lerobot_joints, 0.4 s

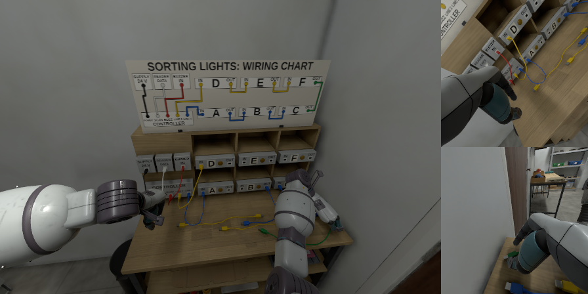R joints 50 -5 27 72 -71 -115 144, 639 -517 37, 6 -58 -81, -100 -9 0, 20, tips 20 30 153, 22 87 154, 9 54 89. L joints 79 66 -79 137 38 -80 61, 543 237 185, 3 18 -98, -99 14 0, 11, tips 22 -36 153, 24 -80 155, 9 -55 93. Torso joints 540. Base. Head 0 29. Camera 156 0 695, 88 0 -48, 0 -100 0
{"right_j1.pos": 49.8, "right_j2.pos": -4.8, "right_j3.pos": 27.1, "right_j4.pos": 72.2, "right_j5.pos": -71.1, "right_j6.pos": -115.2, "right_j7.pos": 144.3, "right_grip.pos": 17, "right_thumb_x.pos": 20.2, "right_thumb_y.pos": 30.3, "right_thumb_z.pos": 152.7, "right_index_x.pos": 22.3, "right_index_y.pos": 87.2, "right_index_z.pos": 154.4, "right_middle_x.pos": 8.9, "right_middle_y.pos": 54.5, "right_middle_z.pos": 89.1, "left_j1.pos": 79.5, "left_j2.pos": 66.3, "left_j3.pos": -78.5, "left_j4.pos": 136.6, "left_j5.pos": 38.4, "left_j6.pos": -80.2, "left_j7.pos": 61.3, "left_grip.pos": 9, "left_thumb_x.pos": 21.6, "left_thumb_y.pos": -36.0, "left_thumb_z.pos": 153.4, "left_index_x.pos": 23.5, "left_index_y.pos": -79.6, "left_index_z.pos": 154.7, "left_middle_x.pos": 8.6, "left_middle_y.pos": -54.6, "left_middle_z.pos": 92.7, "t1.pos": 539.8, "forward.pos": 0.0, "left.pos": 0.0, "turn_left.pos": 0.0, "pan.pos": -0.1, "tilt.pos": 28.7}

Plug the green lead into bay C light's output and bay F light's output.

{"right_j1.pos": 50.3, "right_j2.pos": -5.7, "right_j3.pos": 27.6, "right_j4.pos": 73.3, "right_j5.pos": -72.9, "right_j6.pos": -115.3, "right_j7.pos": 143.1, "right_grip.pos": 17, "right_thumb_x.pos": 20.9, "right_thumb_y.pos": 29.9, "right_thumb_z.pos": 152.6, "right_index_x.pos": 22.1, "right_index_y.pos": 87.3, "right_index_z.pos": 154.4, "right_middle_x.pos": 8.9, "right_middle_y.pos": 54.6, "right_middle_z.pos": 92.6, "left_j1.pos": 79.5, "left_j2.pos": 66.4, "left_j3.pos": -78.4, "left_j4.pos": 136.6, "left_j5.pos": 38.5, "left_j6.pos": -80.2, "left_j7.pos": 61.3, "left_grip.pos": 9, "left_thumb_x.pos": 21.6, "left_thumb_y.pos": -35.6, "left_thumb_z.pos": 153.3, "left_index_x.pos": 23.4, "left_index_y.pos": -79.5, "left_index_z.pos": 154.7, "left_middle_x.pos": 8.6, "left_middle_y.pos": -54.6, "left_middle_z.pos": 92.9, "t1.pos": 539.1, "forward.pos": 0.0, "left.pos": 0.0, "turn_left.pos": 0.0, "pan.pos": -0.1, "tilt.pos": 28.7}
